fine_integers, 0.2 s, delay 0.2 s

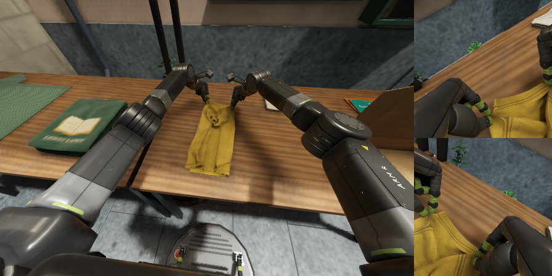R 723 -51 863, -7 25 -97, 100 9 -5, 0, tips 15 32 125, 17 48 124, 6 45 63, -10 43 56, -22 41 51. L 744 89 865, -9 -25 -97, -98 17 5, 0, tips 16 -38 125, 20 -53 126, 7 -45 62, -10 -43 56, -22 -42 51. Base. Camera 121 9 1320, 62 8 -78, 11 -99 -1
72341,-5150,86315,-19754,-21411,-2080,0,1540,3221,12522,1717,4786,12446,645,4540,6296,-990,4271,5598,-2173,4142,5096,74355,8891,86473,18798,-22182,1941,0,1585,-3813,12530,2031,-5273,12629,659,-4509,6248,-982,-4323,5574,-2175,-4191,5095,0,0,0

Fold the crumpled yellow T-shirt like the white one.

68747,-5024,89344,-19951,-21972,-3186,58,1644,5001,11995,1992,3418,11893,647,4549,6299,-1002,4298,5583,-2135,4142,5092,70337,9078,89271,18969,-22710,3093,0,1667,-5507,11921,1993,-3504,11859,662,-4433,6311,-994,-4350,5556,-2136,-4191,5094,-8,-1,0
